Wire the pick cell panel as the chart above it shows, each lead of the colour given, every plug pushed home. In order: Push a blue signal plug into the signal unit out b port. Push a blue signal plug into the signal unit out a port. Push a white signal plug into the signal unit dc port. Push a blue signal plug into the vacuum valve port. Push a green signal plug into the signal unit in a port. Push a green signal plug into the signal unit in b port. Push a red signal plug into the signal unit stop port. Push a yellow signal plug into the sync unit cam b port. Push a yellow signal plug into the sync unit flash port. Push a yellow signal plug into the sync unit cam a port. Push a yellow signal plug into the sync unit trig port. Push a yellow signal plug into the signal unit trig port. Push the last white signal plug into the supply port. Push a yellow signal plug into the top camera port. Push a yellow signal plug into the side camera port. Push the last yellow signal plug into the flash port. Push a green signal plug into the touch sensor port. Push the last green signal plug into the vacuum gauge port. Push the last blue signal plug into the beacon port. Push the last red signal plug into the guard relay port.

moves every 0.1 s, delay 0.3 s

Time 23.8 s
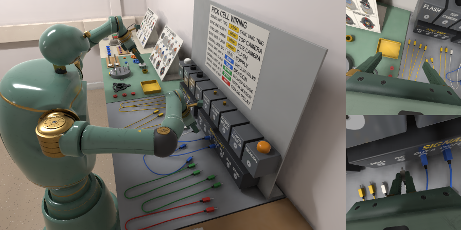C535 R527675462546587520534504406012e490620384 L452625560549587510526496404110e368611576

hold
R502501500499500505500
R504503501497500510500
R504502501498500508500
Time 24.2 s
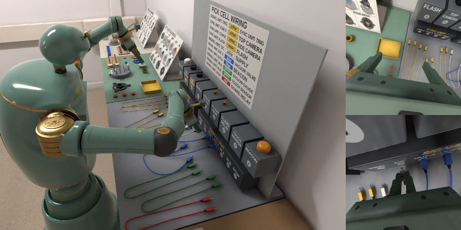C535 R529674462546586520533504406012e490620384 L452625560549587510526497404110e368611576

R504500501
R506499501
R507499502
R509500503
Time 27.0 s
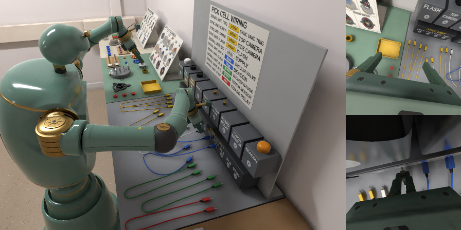C535 R531676463537591517533504406012e489620388 L452625560549587510526497404110e368611576

R515499503
R511499502
R508499501
R507499501
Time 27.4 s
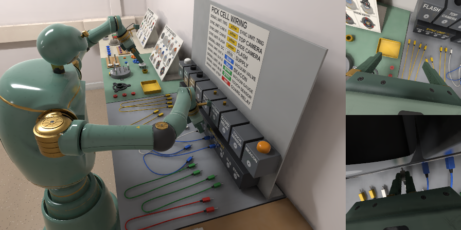C535 R531676463534593516533504406012e489620390 L451625560549586510526497404110e368611576

R507499501
hold
hold
R503499500
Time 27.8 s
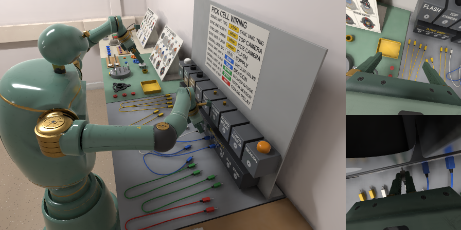C535 R531676463535592517533504406012e489620389 L452625560549587510526497404110e368611576

R498498499
R495497498502500494500
R493497498502500492500
R493498499502500493500
R496499500501500495500
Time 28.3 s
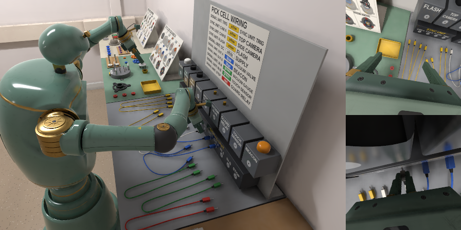C535 R531675463537591517533504406012e490620388 L452625560549587510526496404110e368611576

R499499500501500498500
hold
hold
hold
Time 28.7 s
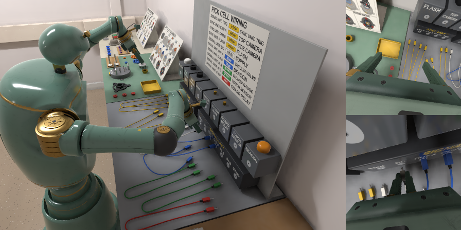C535 R529675462546587520534504406012e490620384 L452625560549587510526496404110e368611576

R503499500
R507499501
R508499502
R508499502
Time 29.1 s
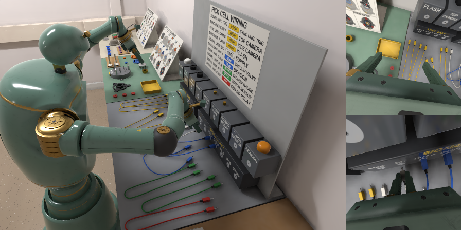C535 R529675462546586520534504406012e490620384 L452625560549587510526496404110e368611576

R508499502
R509499502
R510500502
R509500502
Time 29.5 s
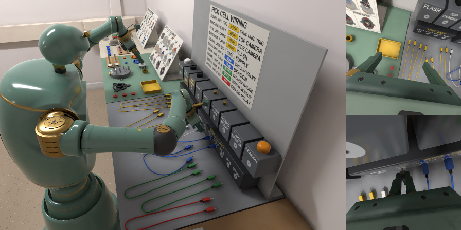C535 R532675463546587520534504406012e490620385 L452625560549587510526497404110e368611576

R503500500
R500500499
R499499499
R499499499
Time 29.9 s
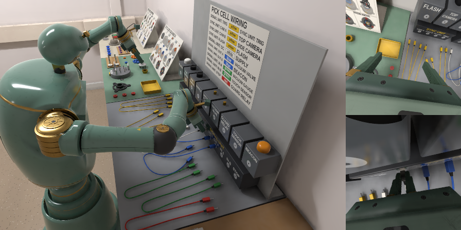C535 R533675463545587520534504406012e489621387 L452625560549587510526497404110e368611576

hold
hold
R499499499500500500514
R499499499500500500510
hold
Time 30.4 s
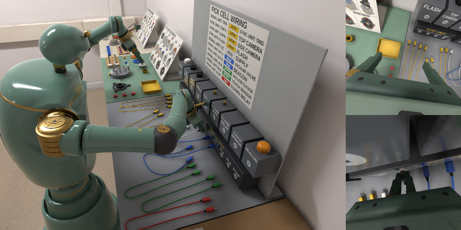C535 R533675463546586520534504406012e490621386 L452625560549587510526496404110e368611576

hold
R498497499
R495491498
R489485494500499500500
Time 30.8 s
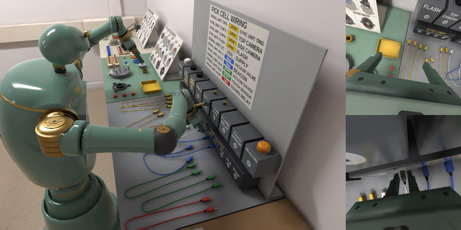C535 R533674463546586520534504406022e490621386 L452625560549587510526496404110e368611576

R482482488499497500500
R477485479500492500500
R473491469500486500500
R473500465500485500500
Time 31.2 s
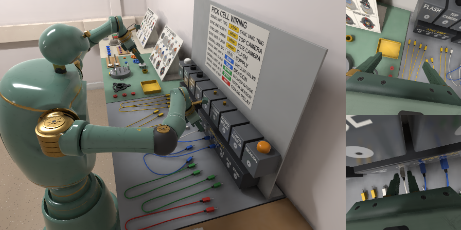C535 R529669461546586521535504407022e490617382 L452625560549587510526496404110e368611576

R478507466500487500500e491503457
R486512475500492501500
R494514485500496501500
R499511492
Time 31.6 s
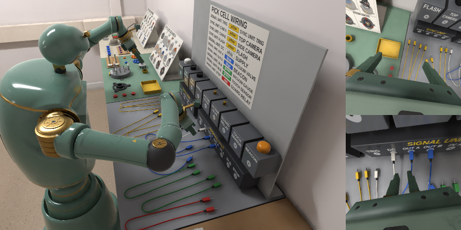C535 R520668449542586529551504414022e488617367 L452625560549587510526496404110e367611576

R500506496
hold
hold
hold
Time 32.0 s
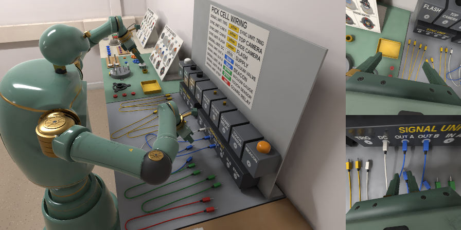C535 R518673443540586531556504417022e486620358 L452625560549587510526496404110e368611576

R496501495500500500478
R493504491
R495512492
R499518496
R501515501
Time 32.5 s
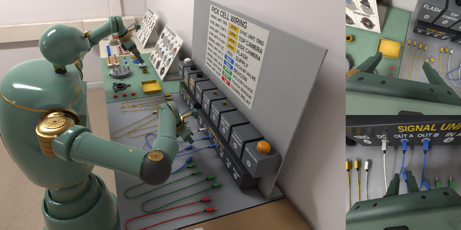C535 R517673442540586531556504417000e485620356 L452625560549587510526496404110e368611576

R499509504500500500526
R498503504
hold
hold
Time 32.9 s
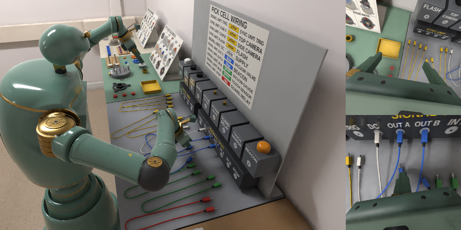C535 R516679441540586531556504417000e484623355 L452625560549587510526496404110e368611576

R500500500
R502502500
R503504501
R504506503
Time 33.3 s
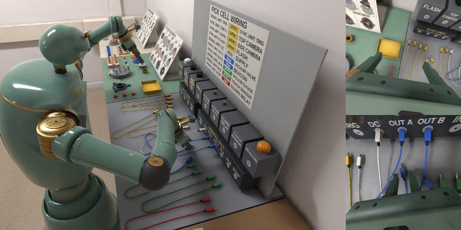C535 R516680442540586531556504417026e485624356 L452625560549587510526497404110e368611576

R504507503
R502505503
R500502502
hold
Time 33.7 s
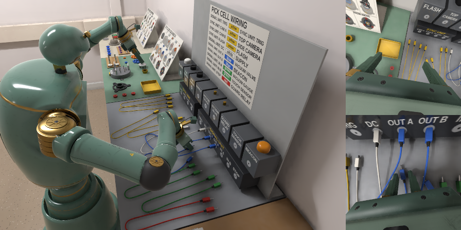C535 R517682443540586531556504417026e485625357 L452625560549587510526497404110e368611576

hold
R499500499500500500474
hold
hold
hold
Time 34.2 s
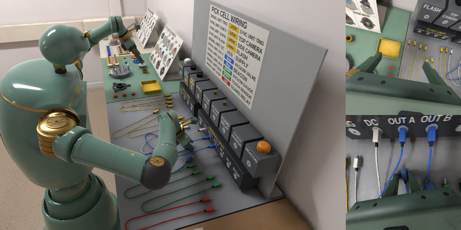C535 R518683443540586531556504417026e485626358 L452625560549587510526496404110e368611576

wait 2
R495498497
R489494494
R484485490
R482474489
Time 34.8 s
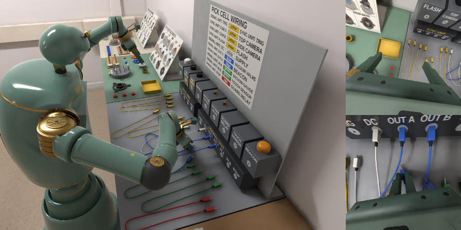C535 R517683443540586531556504417012e485626358 L452625560549587510526496404110e368611576

R489461494
R501452500499501500500
R516451505499506500500
R527455508500511500500
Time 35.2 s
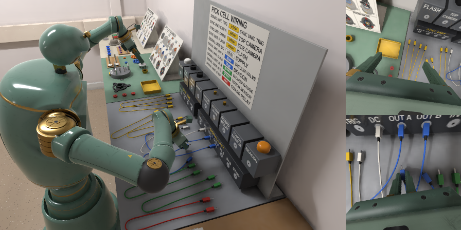C535 R512677439540586531556504417012e484623354 L452625560549587510526496404110e368611576

R533458509500514500500
R533462509500513500500
R528470508500510500500
R523479506500507499500
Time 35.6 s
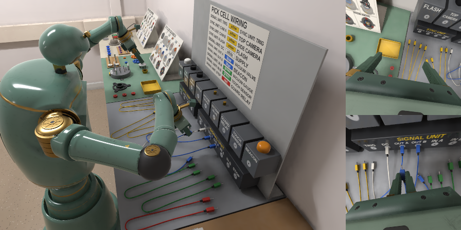C535 R517658441542586527549504413012e486611357 L452625560549587510526497404110e368611576

R518488504500504499500
R514494503
R507498502
hold
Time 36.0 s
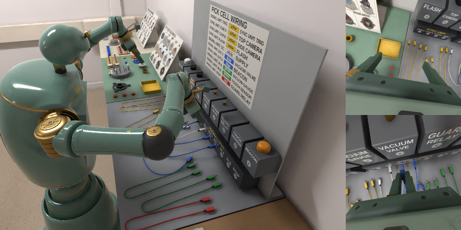C535 R529645444546587520535504406012e488604366 L452625560549587510526497404110e368611576

hold
hold
hold
hold
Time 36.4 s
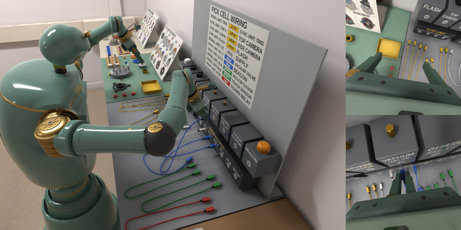C535 R533644445546586520533504406012e488604368 L452625560549587510526497404110e368611576

R503500500
R507500501
R509500502
R509500502
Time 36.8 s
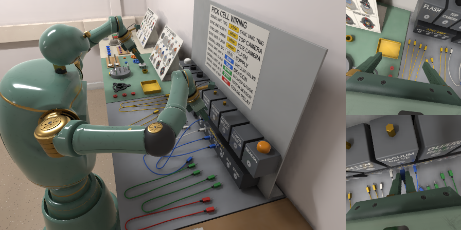C535 R533644445546586520533504406012e488604368 L452625560549587510526496404110e368611576

R512500503 L500500500
R514501504
R512501503
R509501502
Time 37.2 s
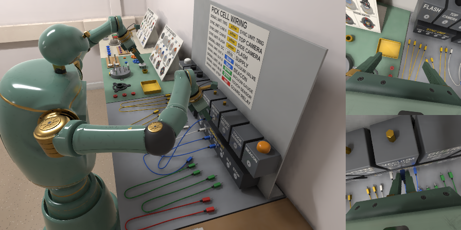C535 R536644446546586520533504406012e488604370 L452625560549587510526497404110e368611576

R505501501
R501501499
hold
hold
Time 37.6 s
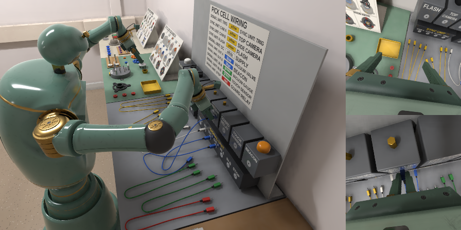C535 R538644446545587520533504406012e489605372 L452625560549586510526497404110e368611576

R501501500
hold
R501501500500500500514
R501501500500500500510
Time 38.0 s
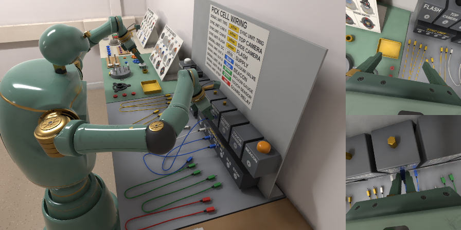C535 R538644446546586520533504406012e489605371 L452625560549587510526496404110e368611576

hold
hold
R498498500
R496493499
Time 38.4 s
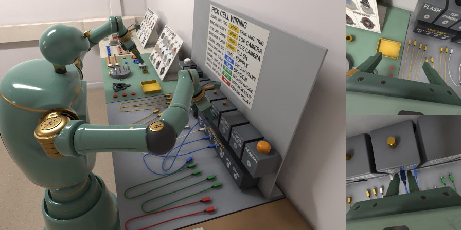C535 R538644446546586520533504406022e489605371 L452626560549587510526496404110e368611576

R493488496
R485483488
R477481479
R471487468
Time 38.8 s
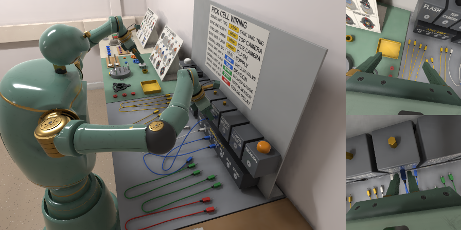C535 R537643446546586520533504406022e488604371 L452625560549587510526496404110e368611576

R468498460
R470508455
R474516455500499501500
R484529459500496501500
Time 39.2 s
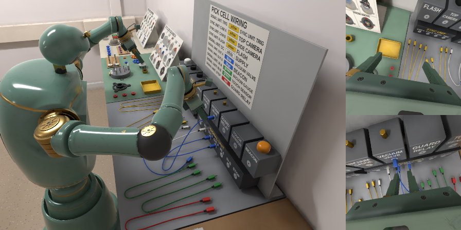C535 R528637436547586520533504406022e486600361 L452625560549587510526496404110e368611576

R494540466499492501500
R502547472499490501500e481526471
R507548477500490500500e482523477
R507545481500494500500
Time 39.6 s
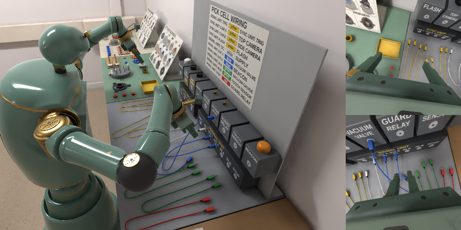C535 R519646418546586522537504407022e478605341 L452625560549587510526496404110e368611576

R506541484500497500500
R504530489
R502519493
R500509496
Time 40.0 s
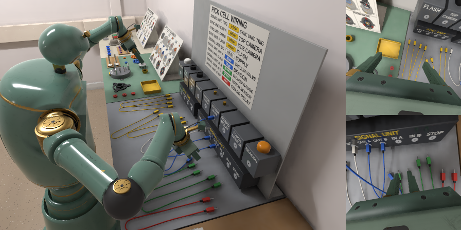C535 R522668408542586527548504412022e469617330 L452625560549587510526496404110e367611576

hold
hold
hold
R500503501500501500507
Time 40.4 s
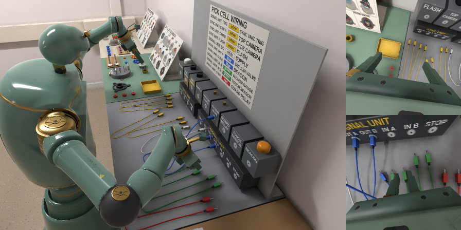C535 R523673406543586527548504412022e468619329 L452625560549587510526496404110e368611576

R500508501
R500515501500502500500
R500519500500502500500
R500518500
R500515500
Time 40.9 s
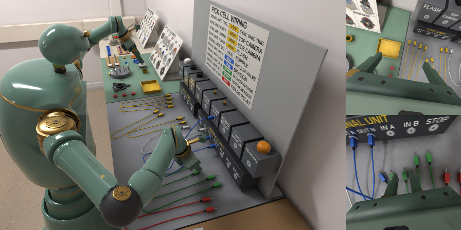C535 R523675407543586527547504412029e468620329 L452625560549587510526496404110e368611576

R499509500
R499504500
hold
hold
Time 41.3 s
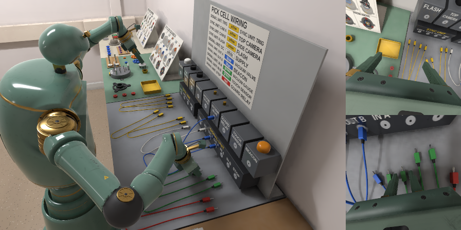C535 R523683407543586526546504411029e469623330 L452625560549587510526496404110e368611576

R500499499500500500471
hold
hold
R499500500
hold
